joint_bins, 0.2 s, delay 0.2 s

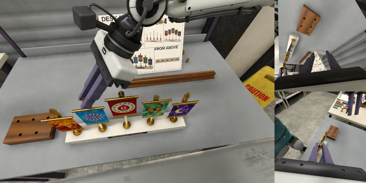R joints 107 27 -100 112 -58 46 -31, 335 92 257, -17 62 -76, 96 27 1, 17. L joints 85 93 -77 97 123 -69 -51, 461 411 262, 42 -53 -74, 78 62 0, 51. Torso joints 349. Base. Head -10 55. Camera 141 -12 547, 56 -10 -82, -17 -99 0

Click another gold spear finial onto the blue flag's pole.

128 128 128 128 128 128 128 2 128 128 128 128 128 128 128 101 128 128 128 128 128 128
